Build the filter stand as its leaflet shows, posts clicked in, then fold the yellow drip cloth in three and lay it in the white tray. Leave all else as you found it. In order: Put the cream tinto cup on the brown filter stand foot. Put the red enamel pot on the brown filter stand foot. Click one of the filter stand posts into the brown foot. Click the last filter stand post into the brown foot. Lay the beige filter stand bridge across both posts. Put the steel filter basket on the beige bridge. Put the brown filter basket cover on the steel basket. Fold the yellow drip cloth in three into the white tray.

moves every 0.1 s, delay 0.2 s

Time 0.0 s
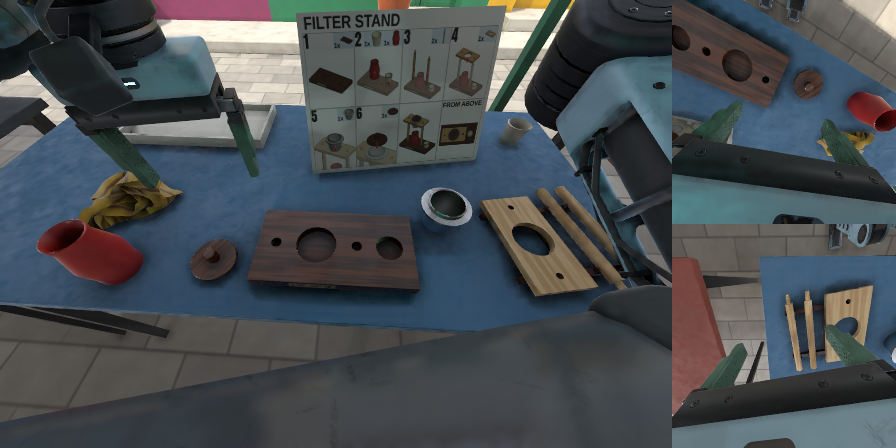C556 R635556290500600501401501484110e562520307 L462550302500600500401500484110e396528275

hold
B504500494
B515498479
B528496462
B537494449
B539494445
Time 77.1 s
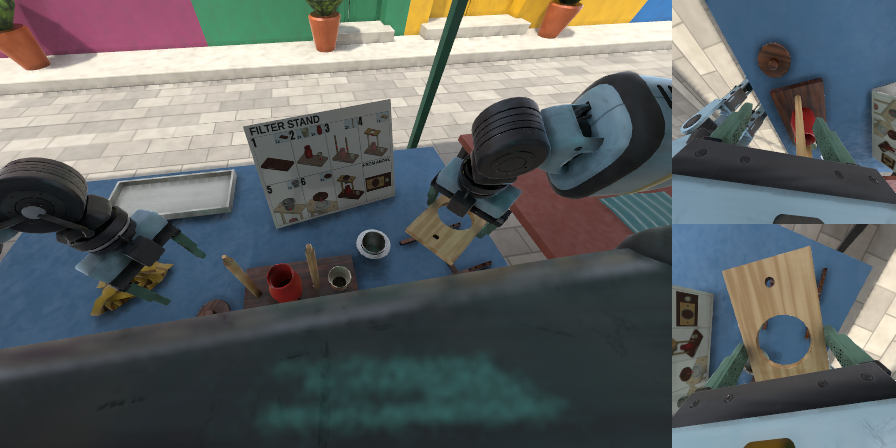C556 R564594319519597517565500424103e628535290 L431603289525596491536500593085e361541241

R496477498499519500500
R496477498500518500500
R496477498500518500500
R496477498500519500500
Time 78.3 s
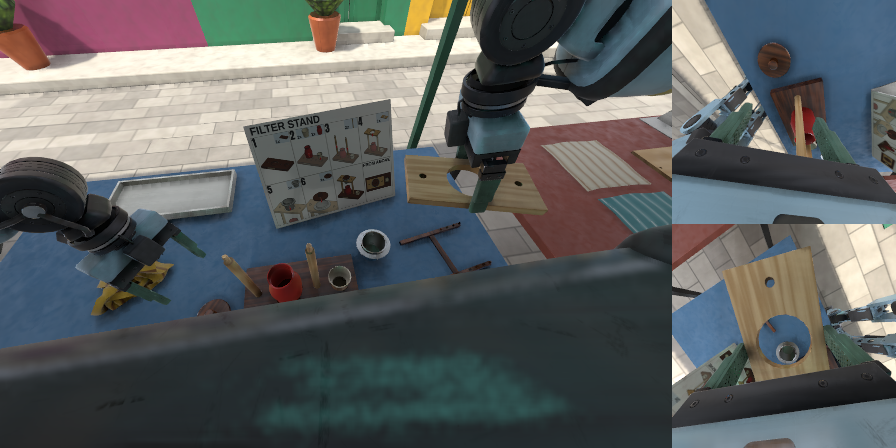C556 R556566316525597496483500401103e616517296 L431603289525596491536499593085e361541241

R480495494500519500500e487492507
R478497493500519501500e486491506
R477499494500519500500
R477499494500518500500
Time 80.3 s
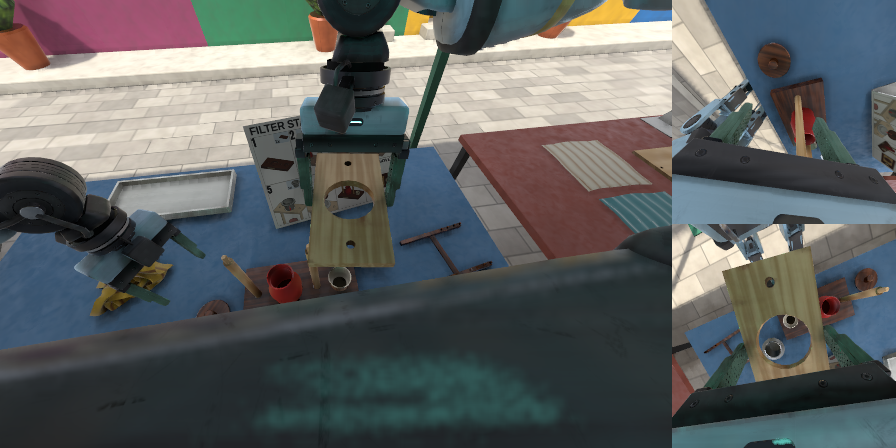C556 R505563303498597474400500507103e583503307 L431602289525596491536500593085e361541241

R477501495500518501500e487493497
R478503496500519500500e486490496
R479505496500519500500e486492497
R480505496500519500500
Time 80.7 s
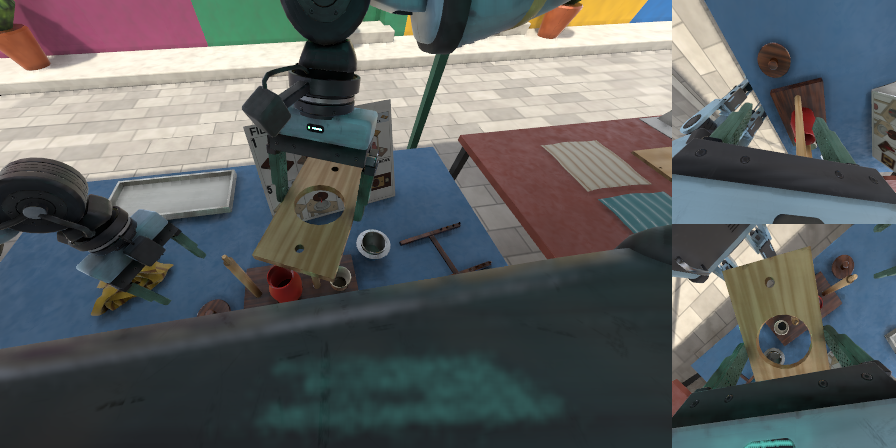C556 R494563301491597476406500535103e576499306 L431603289525596491536500593085e361540241

R482508496500519500500
R483510497500519500500
R485510497500517500500
R492507498500510500500
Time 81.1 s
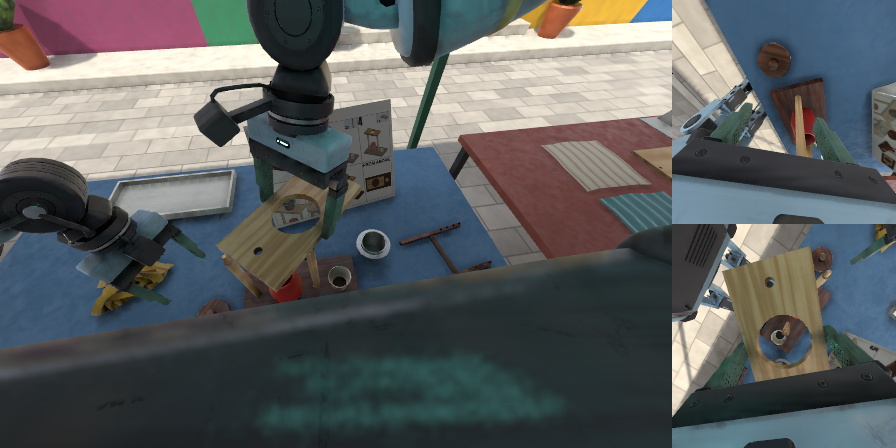C556 R486566299484597480420500561103e570496305 L431603289525596491536500593085e361541241

R498502499
hold
hold
R494507499500509500500
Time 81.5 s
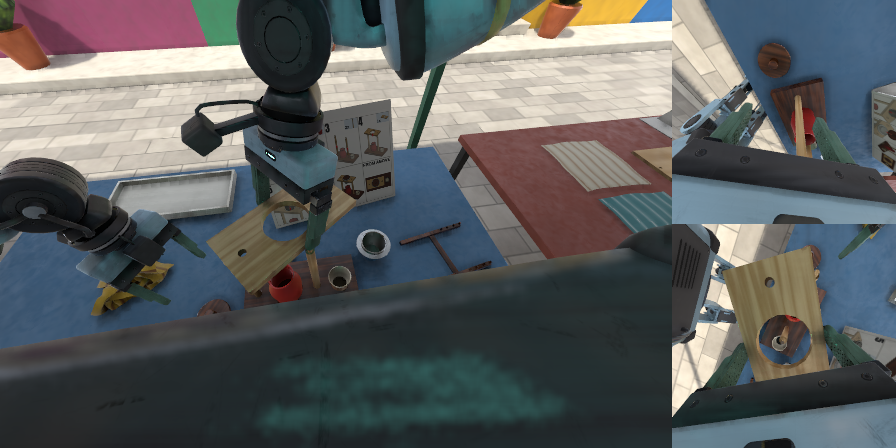C556 R483569299482597482429500570103e566495305 L431603289525596491536500593085e361541241

R489514498500517500500e488493495
R487517498500519500500e484491493
R488516498500519500500
R488517498500519500500
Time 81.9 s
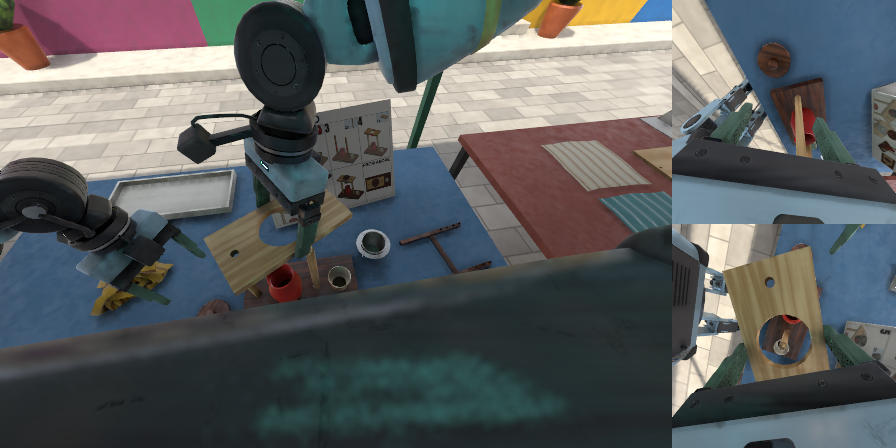C556 R480573298479597485441500581103e564493304 L431603289525596491536500593085e361541241

R488517498500518500500
R489516498500518500500
R490515499500517500500
R492511499500513500500
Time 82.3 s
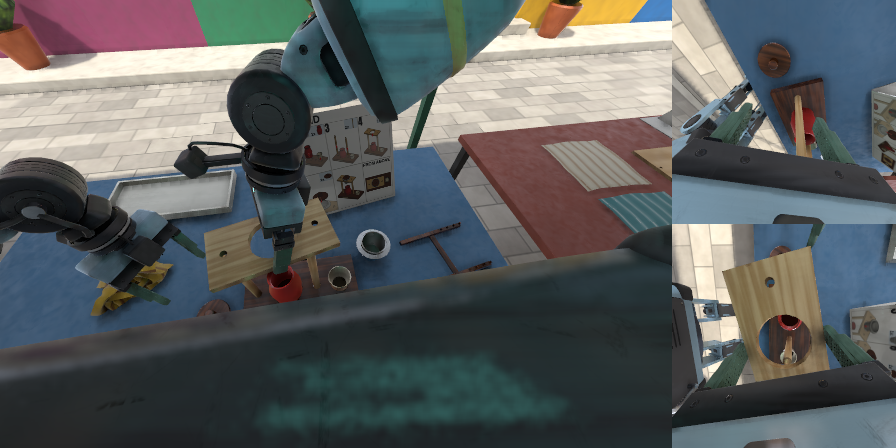C556 R474580297476597491467500594103e556490301 L431603289525596491536500593085e361541241

R495508499500509500500
R498504499
R500501500501501500500
hold
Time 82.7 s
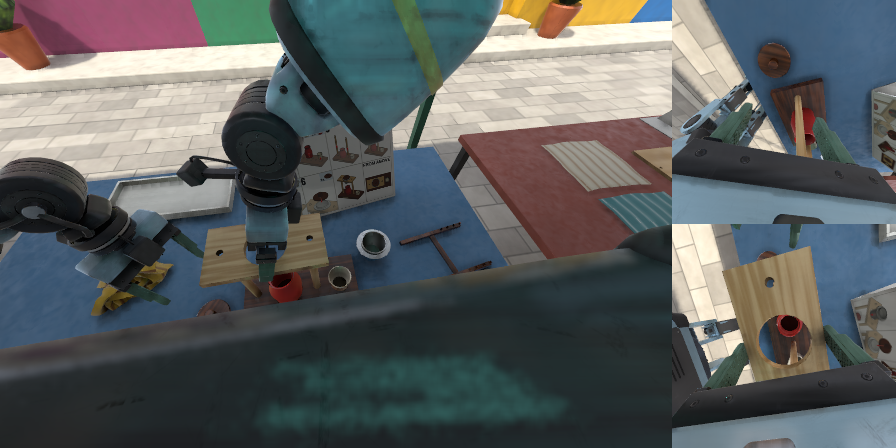C556 R471585297475597495484500599103e548488297 L431603289525596491536500593085e361541241

R500500500500500500500
hold
hold
R500499500
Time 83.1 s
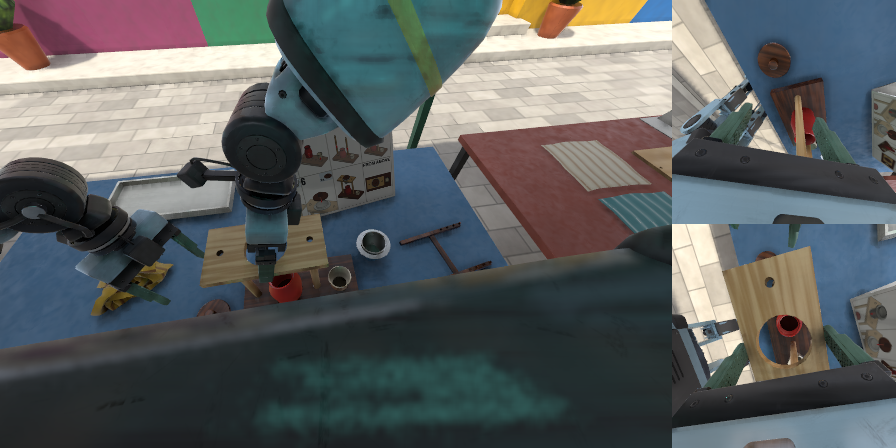C556 R471585297474597496484500599103e548487297 L431603289525596491536500593085e361541241

hold
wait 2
R498504501500502500500
R496508502501503501500e490498495
R497510502e489500496
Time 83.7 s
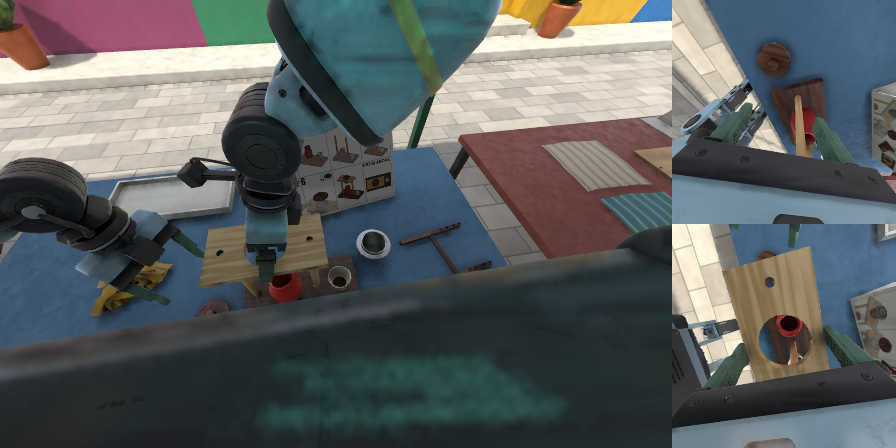C556 R471585297474597496485500599103e548487297 L431603289525596491536500593085e361541241

R499510500e492501498
R500510500e493503500
R500510500e494502500
R500509500e493502499
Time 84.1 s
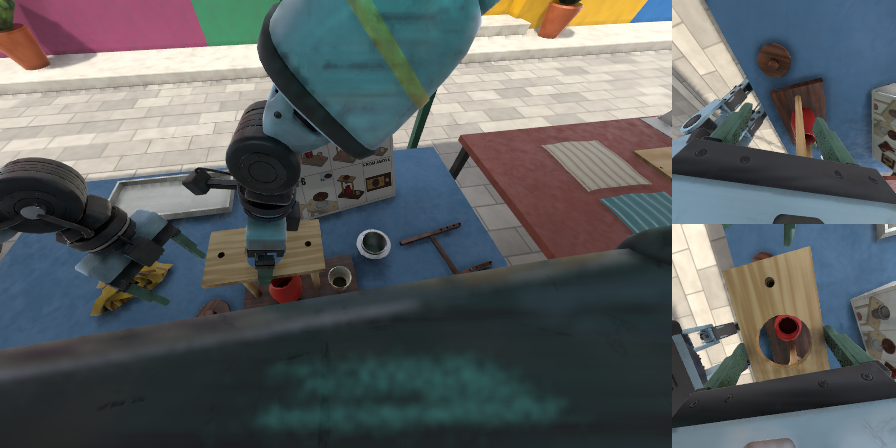C556 R470590298474596498487499599103e544487295 L431603289525596491536500593085e361541241

R500507500
R500504500
hold
hold
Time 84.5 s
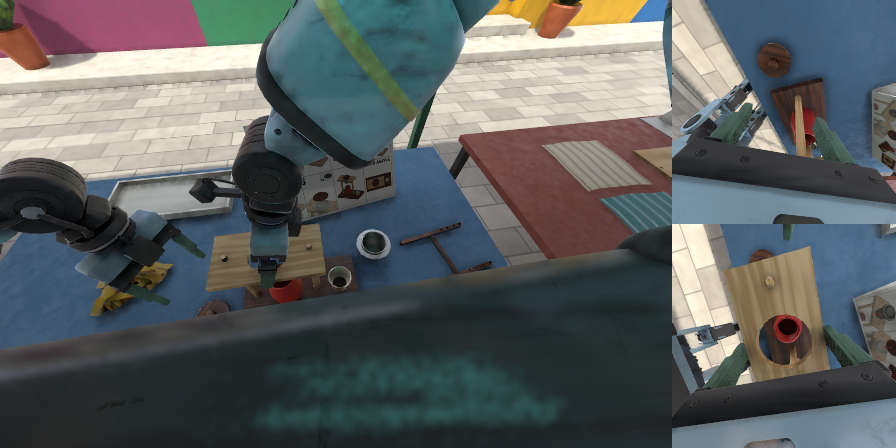C556 R470593298474596498487499599103e541488295 L431603289525596491536500593085e361541241

R500502500500500500510
hold
hold
hold
R500498500
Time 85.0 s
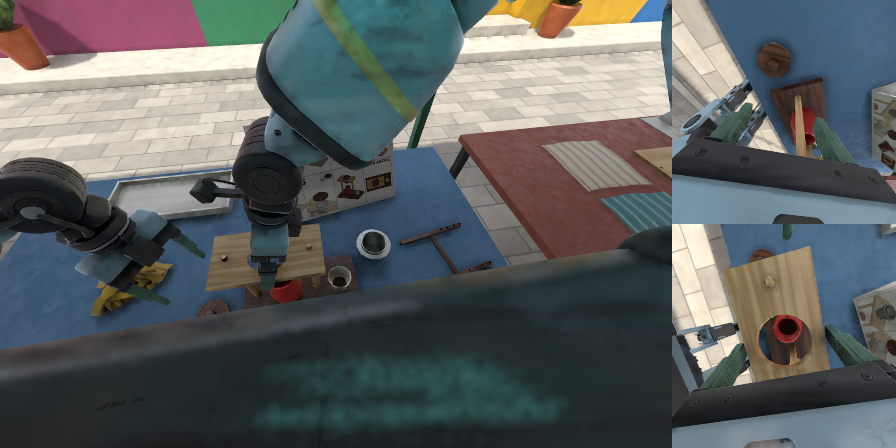C556 R470593298474596498487499599110e541488295 L431603289525596491536500593085e361541241

R501488500
R505478502500499499476
R519478509500496498500
R533485517501493497500
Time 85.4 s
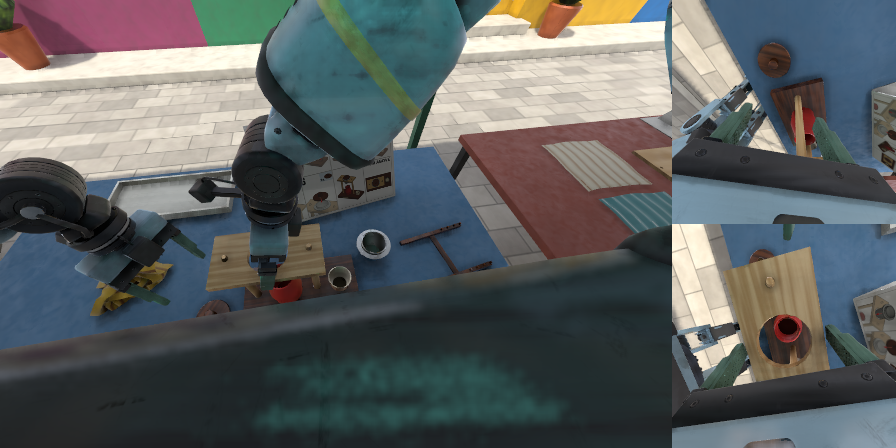C556 R470591298474596498487499599110e542488295 L431602289525596491536500593085e361541241

R543494522501491496500
R546499523501490495500
R546501523501489495500e538506507
R546503522501489495500e535506504
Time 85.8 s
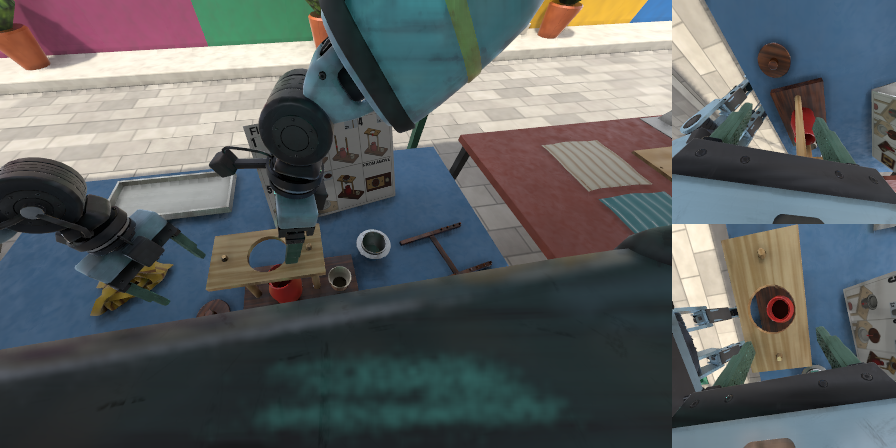C556 R483584304478597497478498597086e557487298 L431602289525596491536499593085e361541241

R543512521502489495500e530510506
R540523520502489495500e527522513
R535531518502490495500e524530517
R531538516502491495500e523538520
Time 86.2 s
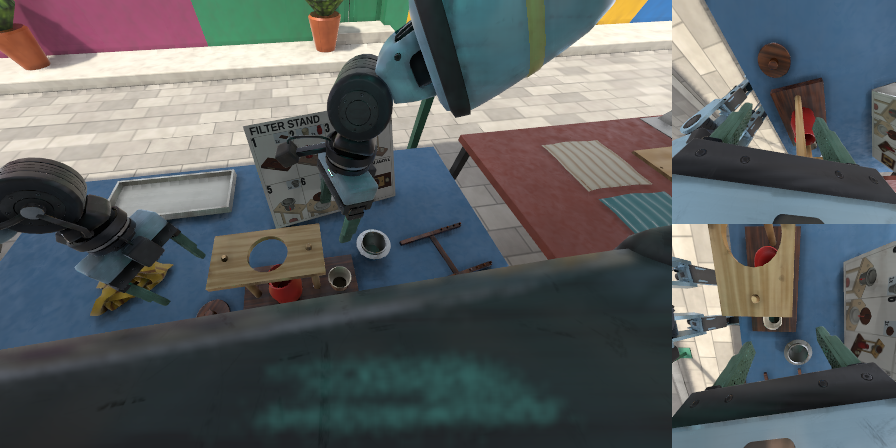C556 R503587314486599495462499592086e573491301 L431603289525596491536500593085e361541241

R527539514503491496500e523543519 Le500501499
R525540513503491496500e523547516
R523540512503491496500e522547512
R521539511502492497500e520547509
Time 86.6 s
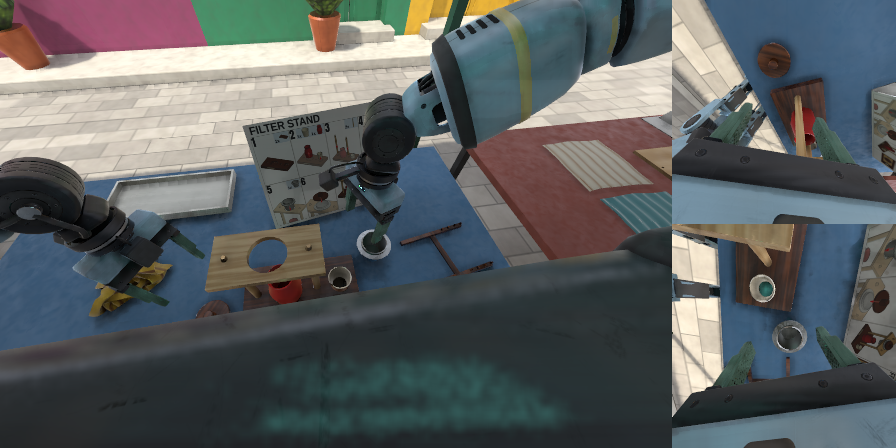C556 R517602320493600497448499586086e585506309 L431602289525596491536500593085e361541241

R515528509502494498500e515535504
R510519505501496498500e508521502
R505508503
hold
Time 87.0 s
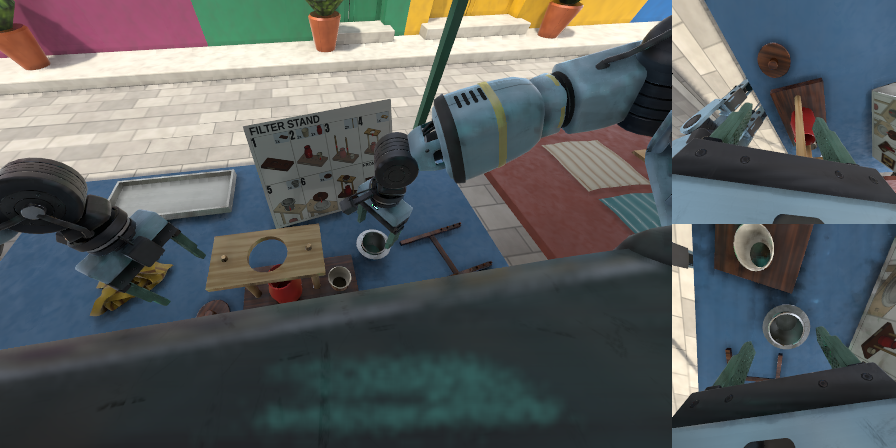C556 R527619325499600499438500579086e593526313 L431603289525596491536500593085e360541241

hold
R500500500
hold
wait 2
R500510503
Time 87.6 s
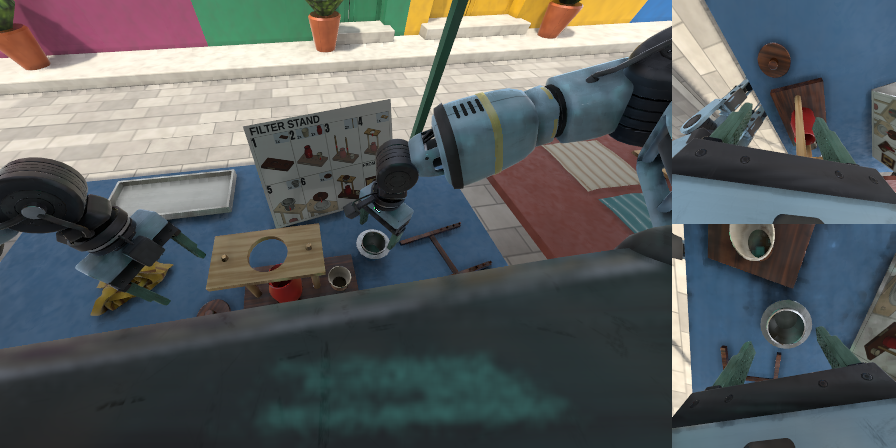C556 R528621326500600500437500578086e594528313 L431603289525596491536500593085e361541241

R499519505501500500500e497516504
R499524503e498524504
R500523501e499521502
R500520500
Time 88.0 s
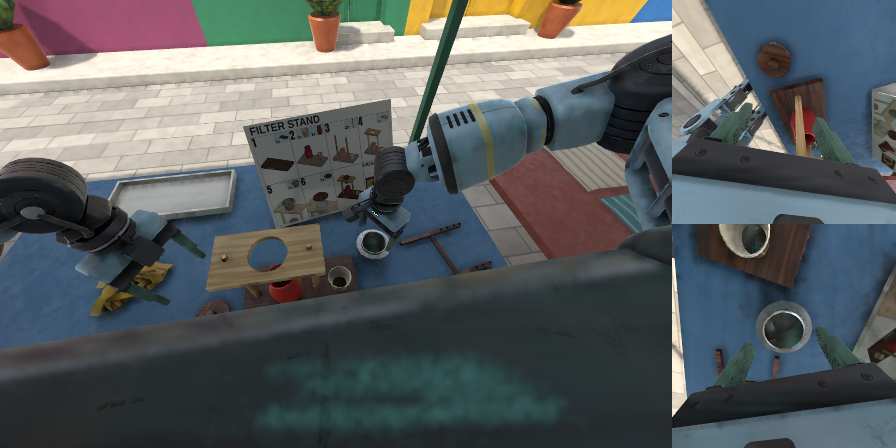C556 R528627327500600500437500578086e593531314 L431603289525596491536500593085e361541241

R500516500
R500509500
R500502500
R500500500
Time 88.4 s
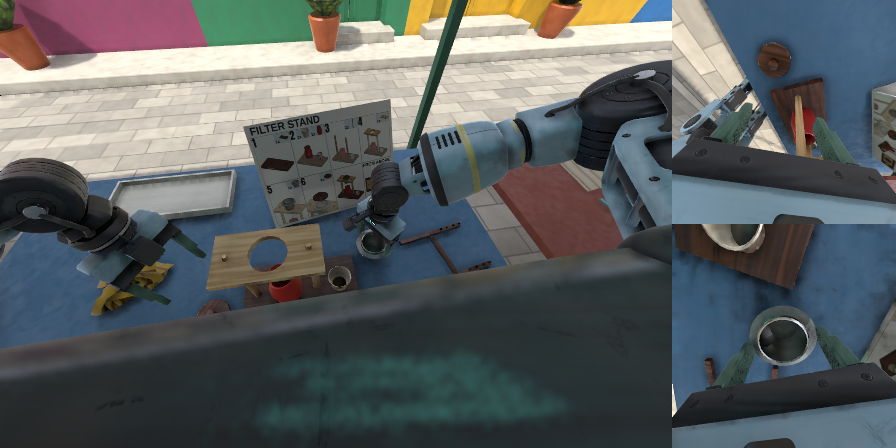C556 R528635327500600500437500578086e592539315 L431603289525596491536500593085e361541241

R500500500500500500469
hold
hold
hold
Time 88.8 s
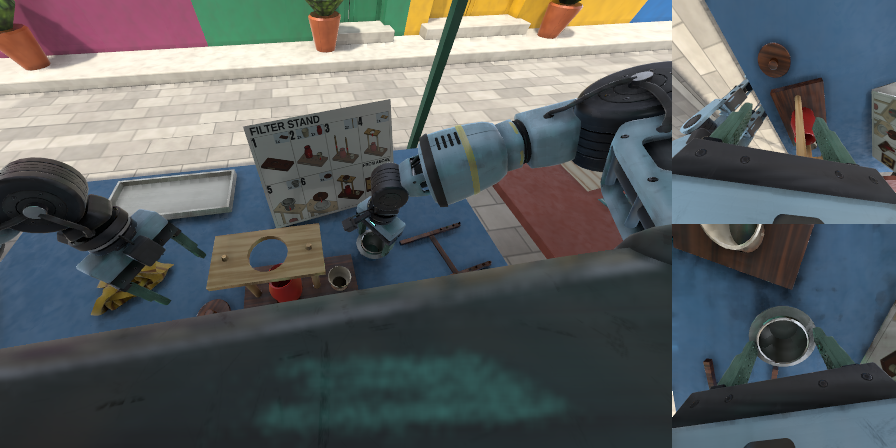C556 R528635328500600500437500578071e592539315 L431603289525596491536500593085e361541241

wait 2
R500486500
R499471500
R497458498500498500500
R494451496500496500500e503471495
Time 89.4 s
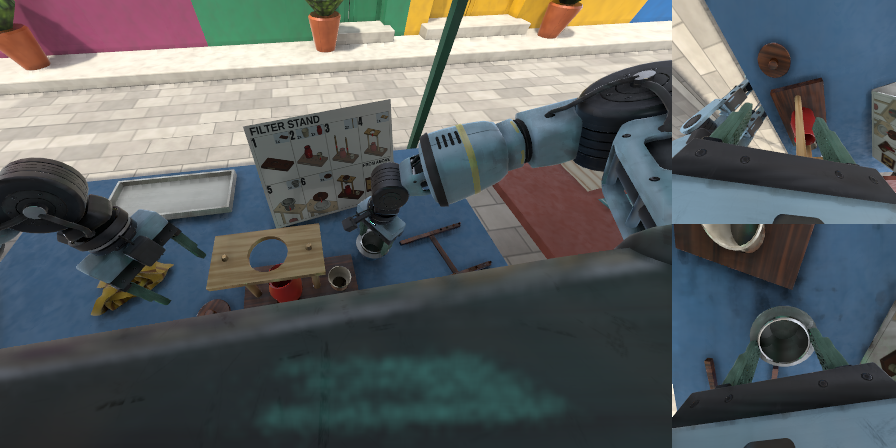C556 R528633327500600500437500578069e592538315 L431603289525596491536500593085e361541241

R490448495500494500500e500469495
R488447494500494500500e498472495
R488448494500493499500e497474495
R488448494500493499500e496474494
